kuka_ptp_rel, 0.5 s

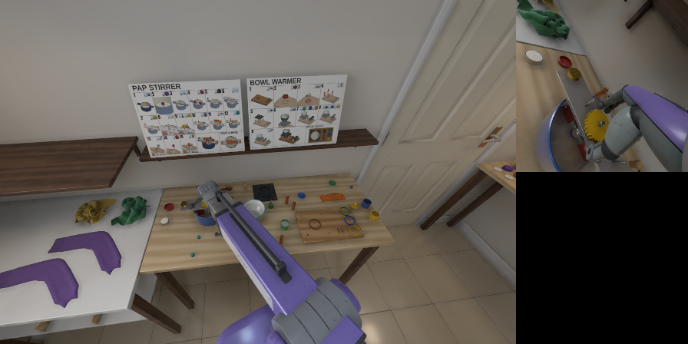R joints -10 80 65 -8 -41 1, 696 102 110, 5 -12 -99, 98 19 3, 64, tips 15 8 122, 24 87 123, 6 87 123, -9 30 73, -17 31 63. Torso joints 708. Base. Camera 31 136 892, 66 -31 -69, -43 -90 0

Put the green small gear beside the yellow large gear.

PTP_REL {A1 0.03, A2 2.98, A3 -5.8, A4 0.46, A5 -2.95, A6 -0.63}
GRIP(64.2)
SET_ring({ring_x 0.3, ring_y 0.5, ring_z 3.1})
SET_little({little_x -0.5, little_y 1.3, little_z 6.2})
